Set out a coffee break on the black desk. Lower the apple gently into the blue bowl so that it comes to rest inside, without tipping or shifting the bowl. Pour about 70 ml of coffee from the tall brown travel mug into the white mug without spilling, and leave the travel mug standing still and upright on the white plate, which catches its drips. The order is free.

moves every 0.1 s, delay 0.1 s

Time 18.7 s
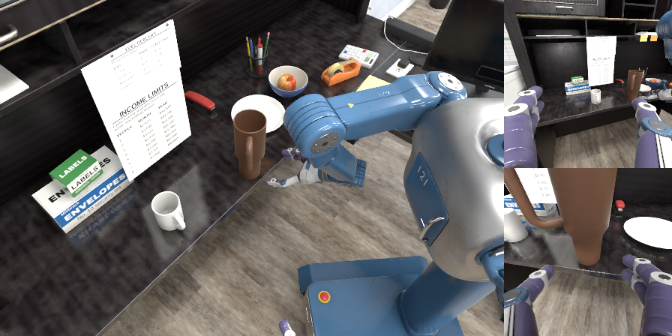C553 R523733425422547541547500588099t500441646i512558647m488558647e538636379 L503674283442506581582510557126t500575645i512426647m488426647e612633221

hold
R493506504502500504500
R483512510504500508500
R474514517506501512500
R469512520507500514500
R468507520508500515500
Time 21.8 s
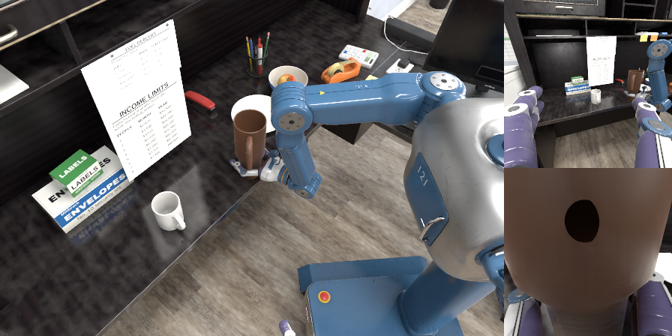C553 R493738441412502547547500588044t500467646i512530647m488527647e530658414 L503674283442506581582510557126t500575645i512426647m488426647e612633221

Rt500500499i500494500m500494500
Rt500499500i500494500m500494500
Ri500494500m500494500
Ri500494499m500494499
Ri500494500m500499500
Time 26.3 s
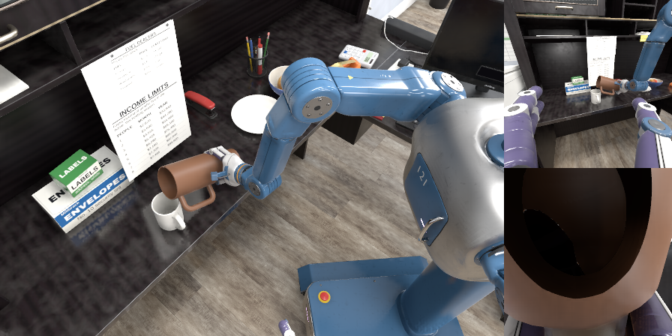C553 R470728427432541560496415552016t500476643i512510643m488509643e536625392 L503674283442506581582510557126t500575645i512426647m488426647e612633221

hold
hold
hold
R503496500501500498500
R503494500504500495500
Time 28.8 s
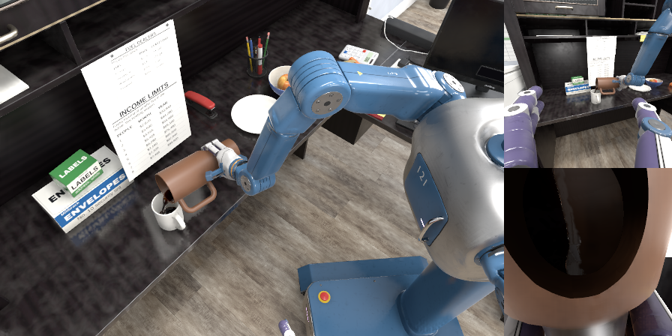C553 R470721428440542568477410536015t500476643i512508642m488508643e539619389 L503674283442506581582510557126t500575645i512426647m488426647e612633221

R502497499499500500500
R502496499
R502496499499500500500
R503496500
R503496500499500500500
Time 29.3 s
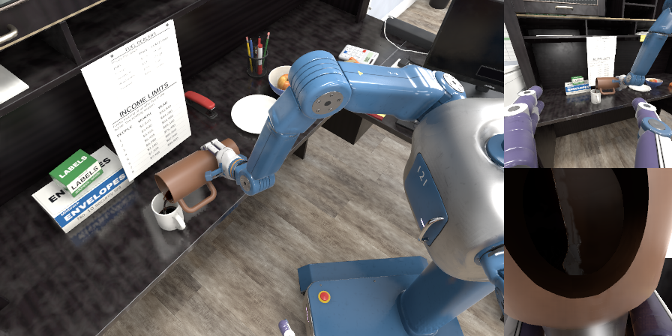C553 R470720428440542568476410536015t500476643i512508642m488508643e540619389 L503674283442506581582510557126t500575645i512426647m488426647e612633221

hold
R503498499499500500500
hold
hold
hold
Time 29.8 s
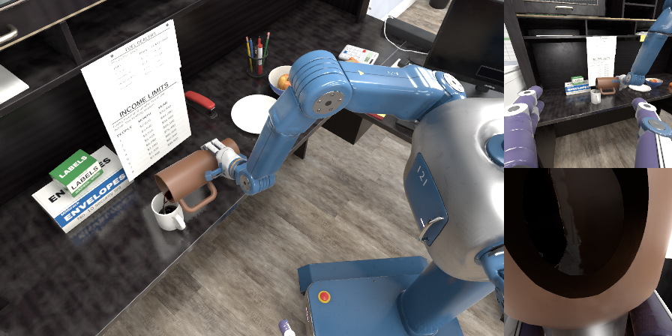C553 R470720428440542568476409535015t500476643i512508642m488508643e540618389 L503674283442506581582510557126t500575645i512426647m488426647e612633221

hold
hold
hold
hold
hold
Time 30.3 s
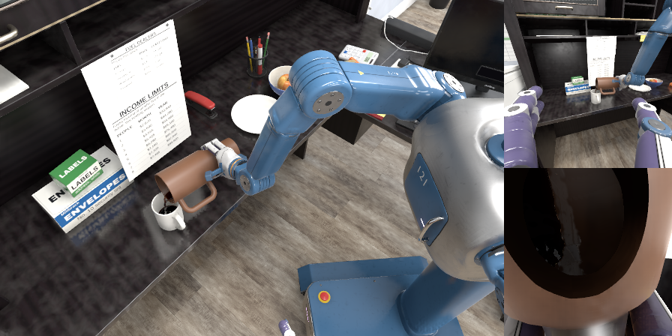C553 R470720428440542568476409535015t500476643i512508642m488508643e540619389 L503674283442506581582510557126t500575645i512426647m488426647e612633221

hold
hold
hold
hold
hold
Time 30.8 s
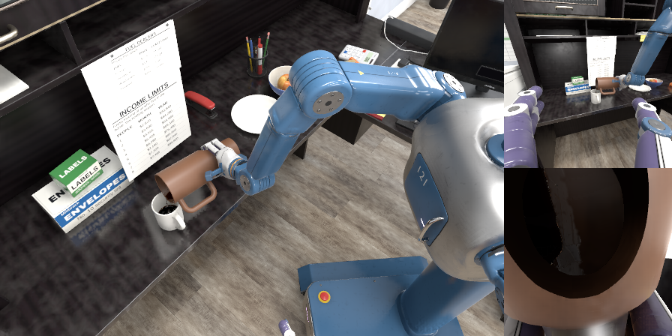C553 R470720428440542568476409535015t500476643i512508642m488508643e540618389 L503674283442506581582510557126t500575645i512426647m488426647e612633221

hold
hold
hold
hold
hold
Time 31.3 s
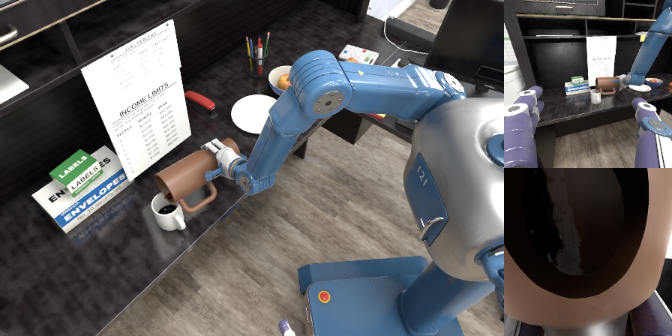C553 R470720428440542568476409535015t500476643i512508642m488508643e540618389 L503674283442506581582510557126t500575645i512426647m488426647e612633221

hold
hold
hold
hold
R503500500498500501500
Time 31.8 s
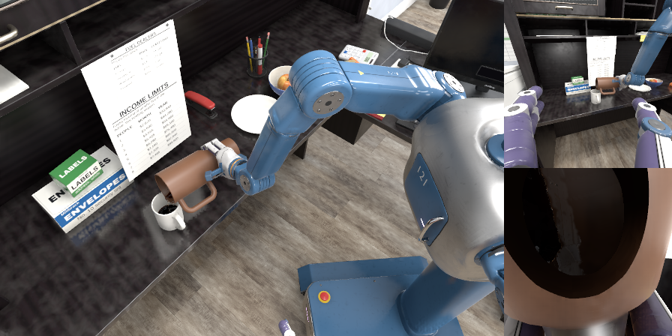C553 R470720428440542568476409535015t500476643i512508642m488508643e540618389 L503674283442506581582510557126t500575645i512426647m488426647e612633221

R503503500497500503500
R503506500495501505500
R503509500493500506500
R503510501492500507500
R503510501492500509500
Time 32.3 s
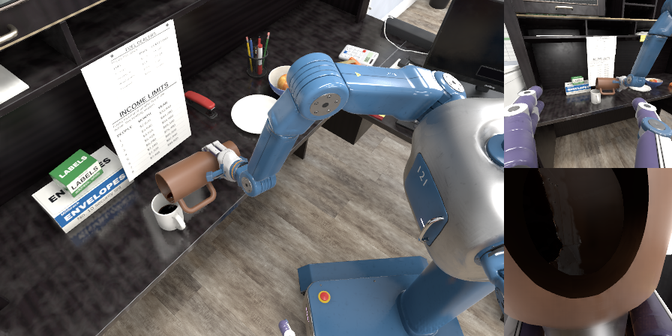C553 R470724428438542566482411541015t500476643i512508642m488508643e538622390 L503674283442506581582510557126t500575645i512426647m488426647e612633221

R503507500491500510500
R503505500491500509500
R504500504492501508500
R507498510493503507500
R509497517492504509500
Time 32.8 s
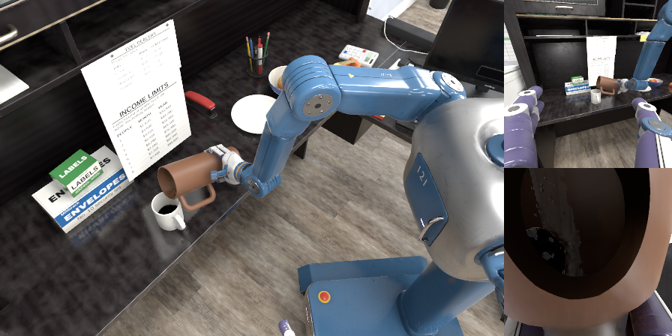C553 R471727429432541561496415552015t500476643i512508642m488508643e536624394 L503674283442506581582510557126t500575645i512426647m488426647e612633221

R510497523491506511500
R512498527490507513500
R512498529489507514500
R513498530489507515500
R513497530490507516500
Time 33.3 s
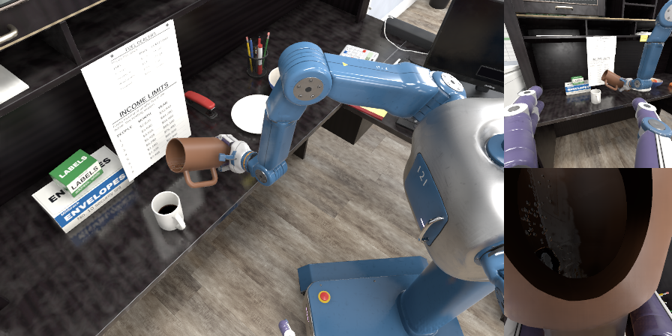C553 R475727442431536562520426565015t500476643i512508642m488508643e534625409 L503674283442506581582510557126t500575645i512426647m488426647e612633221

R514498530490507516500
R514497530491507516500
R514497531491507516500
R513496530491506516500
R514496530492506516500
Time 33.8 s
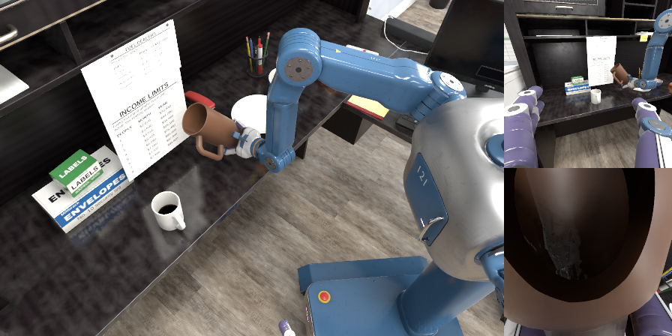C553 R481726458429527566547448571015t500476643i512508642m488508643e534629428 L503674283442506581582510557126t500575645i512426647m488426647e612633221

R514496530493507517500
R514495531493507517500
R514494531493506517500
R515494531493506517500
R516495532494507517500
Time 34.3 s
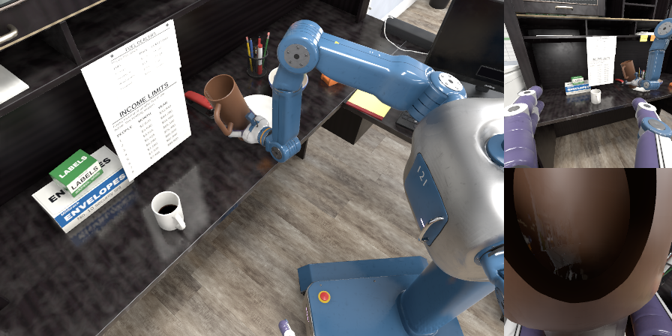C553 R487724474431514571566475570014t500476643i512508642m488508643e538635444 L503674283442506581582510557126t500575645i512426647m488426647e612633221

R518495537495507517500
R520497541495508515500
R522502545496508511500
R523506546498508507500
R521509540499506503500
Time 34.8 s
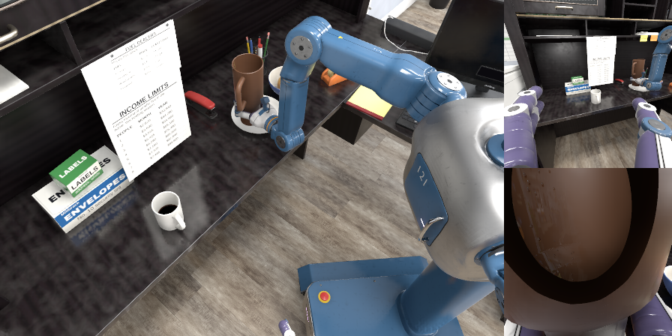C553 R496724495439503579579499561014t500477643i512508642m488508643e545643459 L503674283442506581582510557126t500575645i512426647m488426647e612633221

R517510531500505501500
R513510521500503499500
R510508515499502499500
R507503508
hold
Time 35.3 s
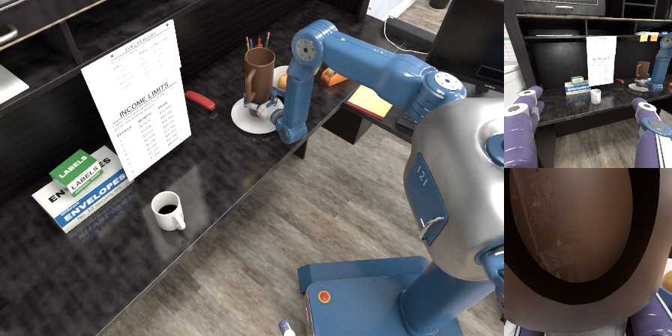C553 R502730509444502583583501556014t500477643i512508642m488508643e548648464 L503674283442506581582510557126t500575645i512426647m488426647e612633221

hold
R502497500500501499500
hold
hold
hold
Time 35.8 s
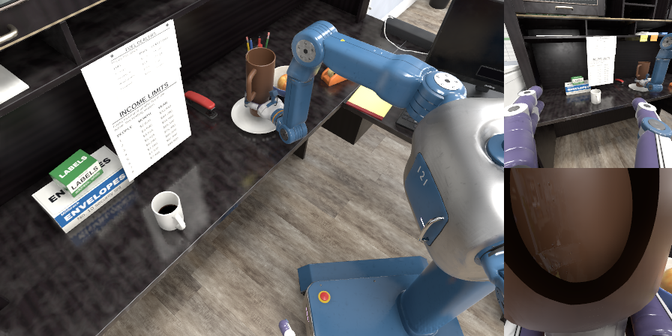C553 R502731509445502583583500555014t500477643i512508642m488508643e548648463 L503674283442506581582510557126t500575645i512426647m488426647e612633221

hold
hold
hold
hold
hold
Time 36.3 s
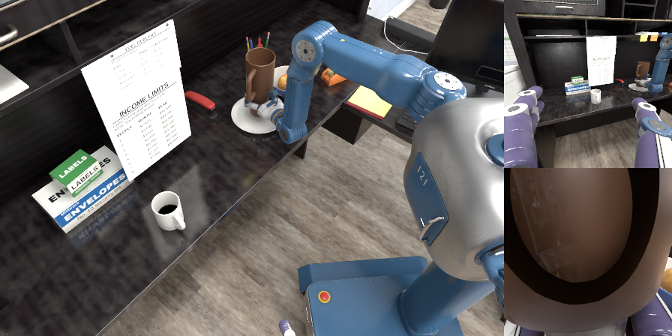C553 R502731509445502583583500555014t500477643i512508642m488508643e548648463 L503674284442506581582510557126t500575645i512426647m488426647e612633221

hold
hold
hold
hold
hold
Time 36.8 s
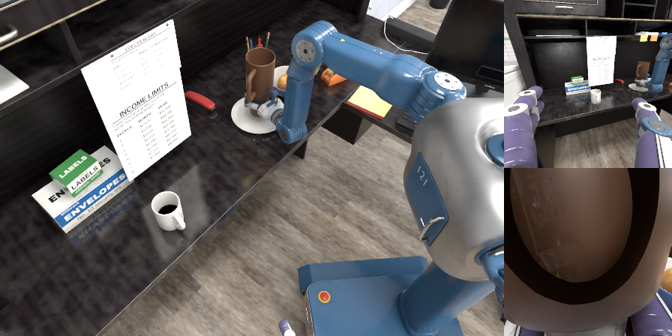C553 R502731509445502583583500555014t500477643i512508642m488508643e548648463 L503674284442506581582510557126t500575645i512426647m488426647e612633221

R502504501
R502510500
R502510500
R502507500
R502504500
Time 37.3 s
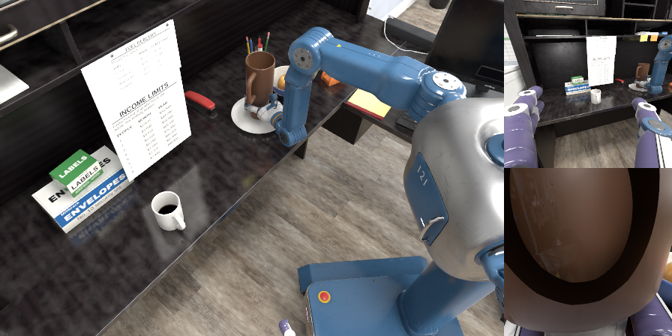C553 R502735509444502583583500556014t500477643i512508642m488508643e545653460 L503674284442506581582510557126t500575645i512426647m488426647e612633221

R503504500
hold
hold
hold
hold
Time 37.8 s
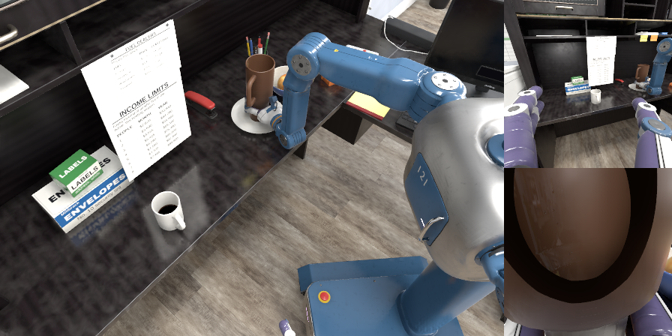C553 R502737509444502583583500556014t500477643i512508642m488508643e545654459 L503674283442506581582510557126t500575645i512426647m488426647e612633221

Rt500522492i500488496m500486495
R502499500501500500500t500511497i500494498m500493498
Rt500499500i500500501m500500501
Rt500498500i500502500m500502500
Rt500497500i500504500m500504500
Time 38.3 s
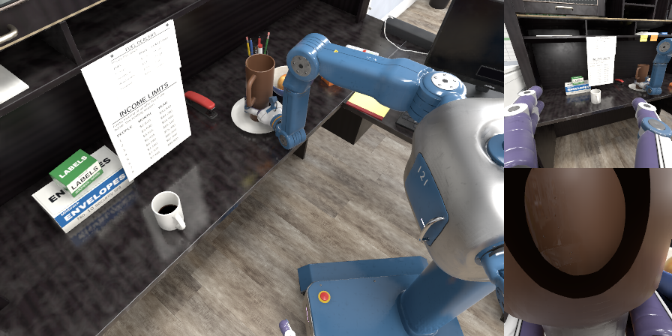C553 R502737509444502583583500556019t500474643i512510643m488510644e545655458 L503674283442506581582510557126t500575645i512426647m488426647e612633221

Rt500489501i500519502m500520501
R502498500500500500500t500473501i500537502m500536502
Rt500459499i500547502m500547501
Rt500476500i500534501m500533501
Rt500491500i500517500
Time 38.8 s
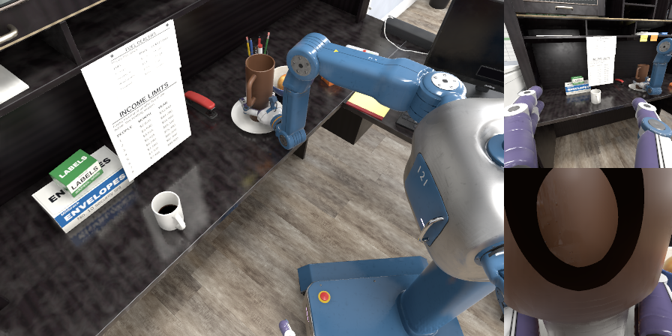C553 R502737509444502583583500556088t500442645i512548646m488548647e545655458 L503674283442506581582510557126t500575645i512426647m488426647e612633221

Rm500505500
Rt500503501
hold
hold
hold
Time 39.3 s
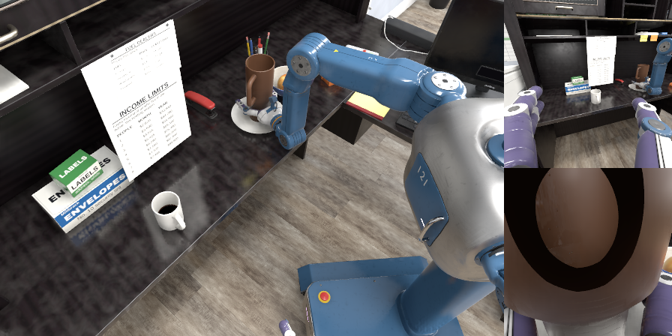C553 R502737509444502583583500556100t500441645i512558646m488558646e545655458 L503674283442506581582510557126t500575645i512426647m488426647e612633221

R506498496
R511498487499500499500
R516497480498500498500
R519497476498500498500
R520495474497500498500
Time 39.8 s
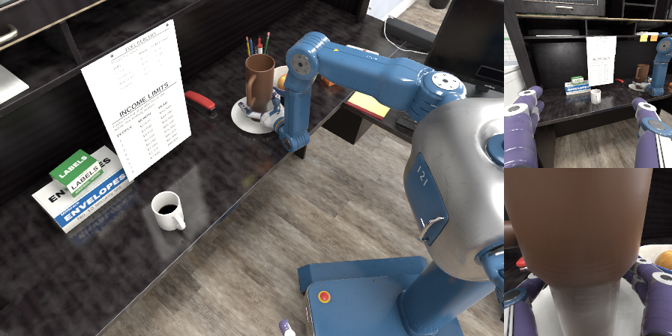C553 R507737502444505583583500556100t500441645i512558646m488558646e544652457 L503674283442506581582510557126t500575645i512426647m488426647e612633221

R520494472496500498500
R522490469495500496500
R526487465493500495500
R527484463491500494500
R528483463490500494500
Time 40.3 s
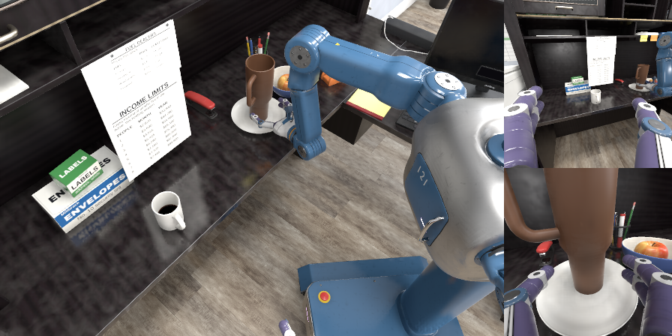C553 R518733485445518582583500556100t500441645i512558646m488558646e543643456 L503674283442506581582510557126t500575645i512426647m488426647e612633221

R517486468492499494500
R500491476495496495500t500499500i500501500
R483495476496493495500m500501500
R474495470496491495500
R470494463495489494500i500501500
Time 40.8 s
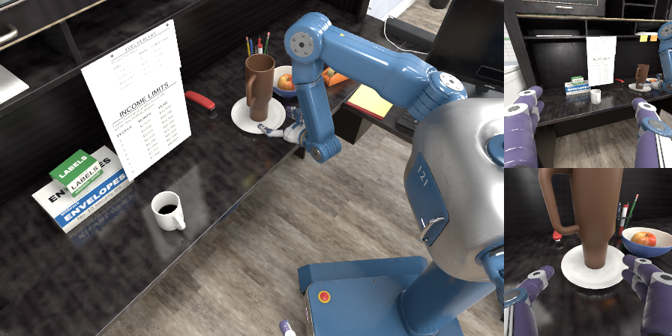C553 R519728469442533575579499561101t500440645i512558646m488558646e539632444 L503674284442506581582510557126t500575645i512426647m488426647e612633221

R468494459494488493500
R467494458494487493500t500499500i500501500m500501500
R467493459494487493500
R468493459494487493500t500499500i500502500
R468492459494487493500i500501500
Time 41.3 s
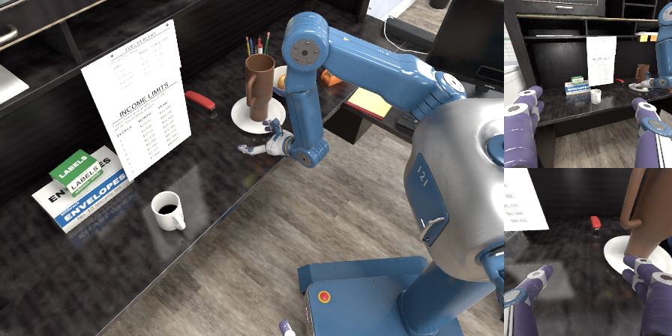C553 R501726446433547557563497577102t500439645i512559646m488559646e537616418 L503674283442506581582510557126t500575645i512426647m488426647e612633221

R468491459494488493500t500499500i500502500m500501500
R468489459494488493500i500501500
R468489459494488492500t500499500m500502500
R468489458494488493500
R468490457494488493500m500501500
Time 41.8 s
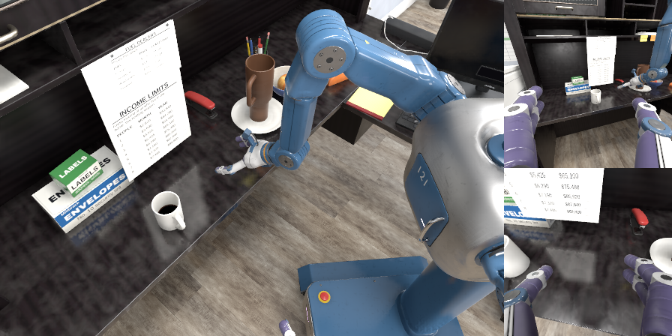C553 R483721423430561537545497589105t500438645i512560646m488560646e544605399 L503674283442506581582510557126t500575645i512426647m488426647e612633221

R470491458494488493500
R470492456495488494500
R473494456496489495500
R479498459498491496500
R483501464499492497500
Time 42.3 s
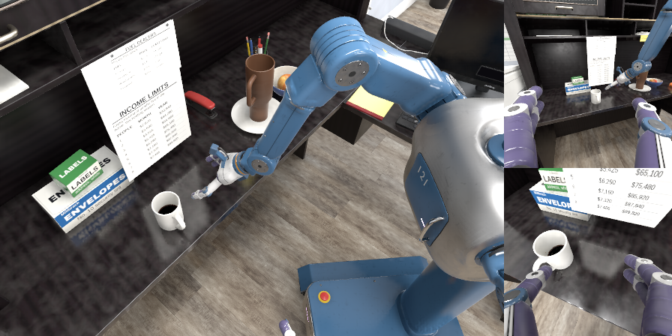C553 R467718400431570519527500596105t500438645i512560646m488561646e549604387 L503674283442506581582510557126t500575645i512426647m488426647e612633221

R488503471499493498500
R494503480499495499500
R498502488500497500500
R502501495
hold
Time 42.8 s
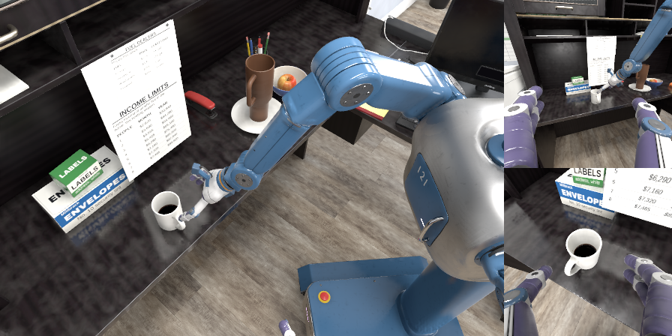C553 R461719388432572513518499598105t500438645i512560646m488561646e549608381 L503674283442506581582510557126t500575645i512426647m488426647e612633221

hold
hold
hold
hold
R504500502
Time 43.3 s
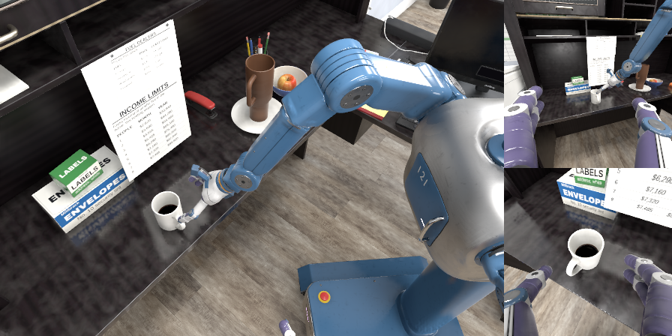C553 R461720388432572513518499598105t500438645i512560646m488561646e548608381 L503674283442506581582510557126t500575645i512426647m488426647e612633221

hold
hold
hold
R498507503
R490514504
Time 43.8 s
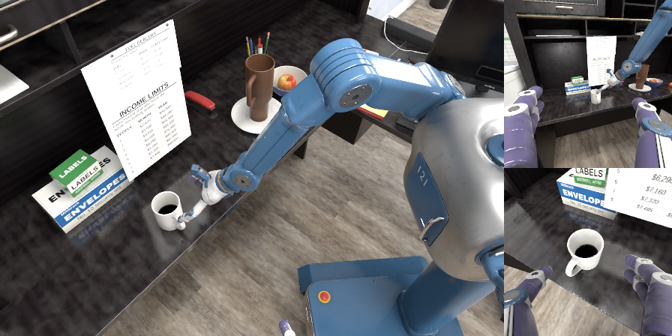C553 R460720388432572513518499598105t500438645i512560646m488561646e547609382 L503674283442506581582510557126t500575645i512426647m488426647e612633221

R484520506
R482523506
R484522506
R487520506t500501500i500499500m500499500
R490516505
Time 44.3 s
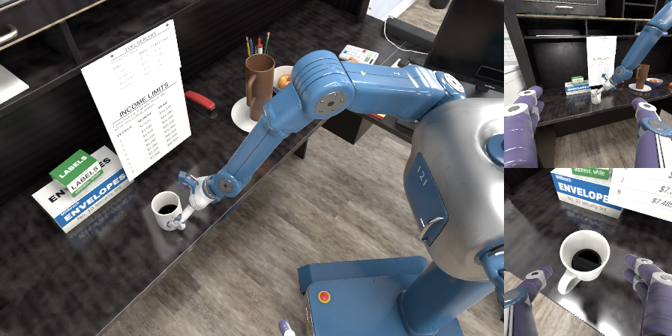C553 R449731390432572513518499598105t500438645i512560646m488561646e538622389 L503674283442506581582510557126t500575645i512426647m488426647e612633221

R493513504500500500500t500503500
R495510504t500508501i500494501m500494501
R498508504t500503500i500497500m500497500
R502505503t500508501i500492501m500492501
Rt500498500i500501500m500500499
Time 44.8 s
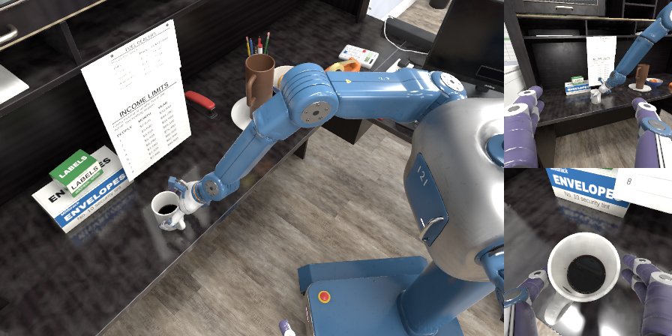C553 R443738391433573513518499598096t500443646i512556647m488557647e535629392 L503674283442506581582510557126t500575645i512426647m488426647e612633221

Rt500505501i500495501m500495501
Rt500501499i500495499m500496499
Rt500510499i500490499m500488500
Rt500509499i500490499
Rt500509500i500495500m500489500
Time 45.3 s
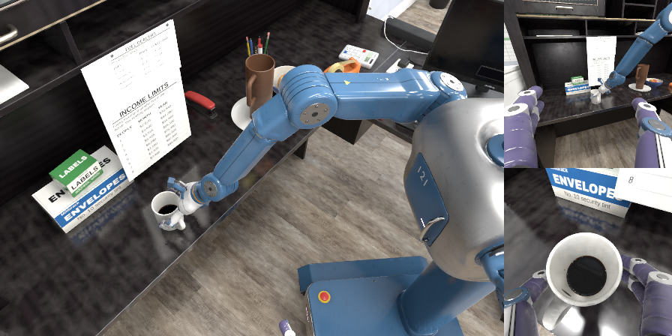C553 R443738391433573513518499598081t500450646i512548646m488548647e535629392 L503674283442506581582510557126t500575645i512426647m488426647e612633221

Rt500495500i500495500m500495500
Rt500495500i500499500m500499500
Rt500508500i500491500m500492500
Rt500523498i500482498m500483498
Rt500531495i500476496m500476496
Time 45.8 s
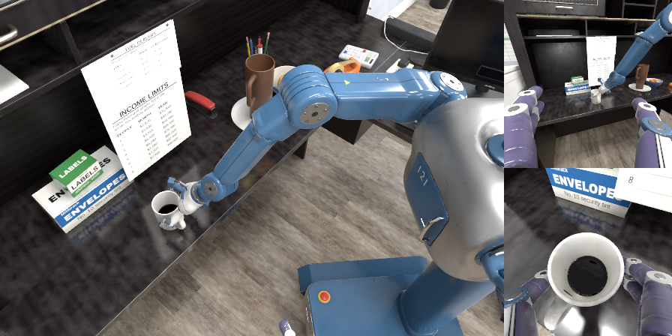C553 R443738391433573513518499598073t500452646i512542646m488542647e535629392 L503674284442506581582510557126t500575645i512426647m488426647e612633221

hold
Rt500531494i500474495m500473495
Rm500474495
Rt500529495i500475496
Rt500528496i500476496m500476496
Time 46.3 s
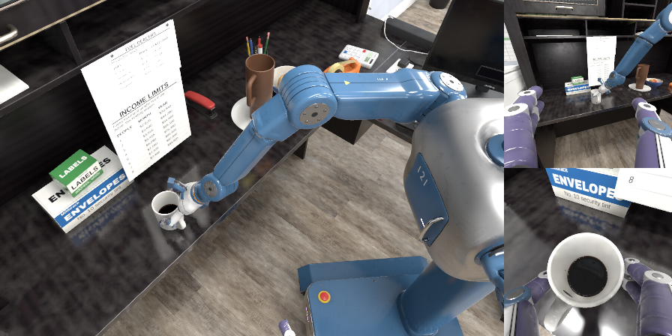C553 R443738391433573513518499598069t500454645i512540646m488541647e535629392 L503674283442506581582510557126t500575645i512426647m488426647e612633221

Rt500527496i500477496
Rt500526496m500477496
hold
hold
hold
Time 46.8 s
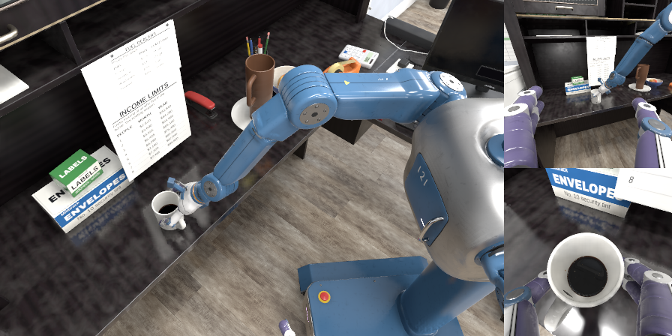C553 R443738391433573513518499598069t500454645i512540646m488541647e535629392 L503674283442506581582510557126t500575645i512426647m488426647e612633221

hold
R512492508500503501500
R517485514500505501500
R521477520500507501500
R525473524500510500500
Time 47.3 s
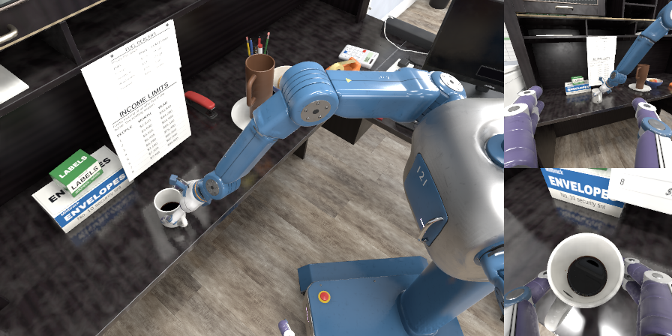C553 R446734394433572516523499597069t500454645i512540646m488541647e537623392 L503674283442506581582510557126t500575645i512426647m488426647e612633221

R528471529500513500500
R531470534500515501500
R533470536500516501500
R534470536501517500500
R536470537501517500500
